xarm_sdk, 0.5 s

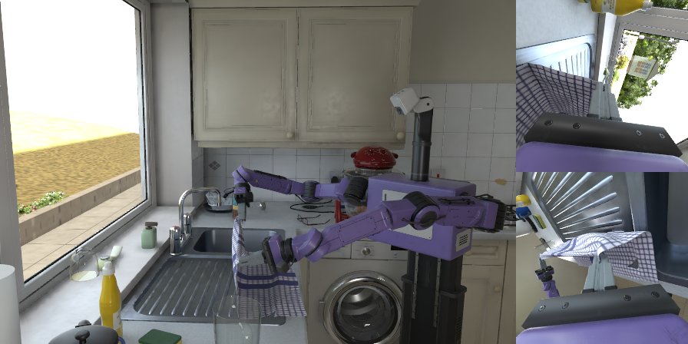R 404 -583 170, 43 51 -74, -63 -42 -65, 2. L 746 -156 189, 53 -79 -31, 17 -26 95, 2. Camera 1502 754 634, -66 -74 -15, -75 66 0
right.set_servo_cartesian([404.0, -582.7, 170.1, -138.7, 8.0, -49.5])
right.set_gripper_position(17)
left.set_servo_cartesian([745.7, -155.8, 188.8, 108.1, 0.0, 34.1])
left.set_gripper_position(16)

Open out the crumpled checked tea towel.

right.set_servo_cartesian([380.0, -569.4, 166.8, -138.5, 6.7, -48.2])
right.set_gripper_position(0)
left.set_servo_cartesian([723.9, -140.7, 183.8, 108.1, 0.0, 33.4])
left.set_gripper_position(0)
